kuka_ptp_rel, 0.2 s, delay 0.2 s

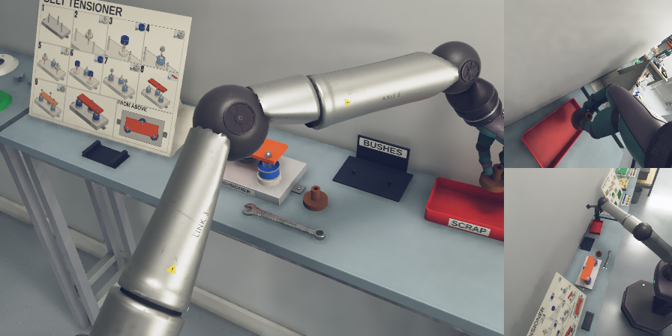R joints 1 55 -51 50 21 56 32, 692 -309 1001, 0 1 -100, 45 -89 -1, 9, tips 15 33 124, 24 56 125, 6 59 125, -10 43 56, -22 42 51. Torso joints 606. Base. Camera -139 -352 1641, 64 42 -64, 51 -86 -6

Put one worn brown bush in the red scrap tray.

PTP_REL {A1 -0.31, A2 0.98, A3 0.36, A4 1.28, A5 -0.02, A6 -1.94, A7 0.34}
GRIP(0.0)
SET_thumb({thumb_x 0.0, thumb_y -3.1, thumb_z 1.2})
SET_index({index_x -0.2, index_y 1.6, index_z 0.2})
SET_middle({middle_x 0.3, middle_y 1.1, middle_z 1.4})
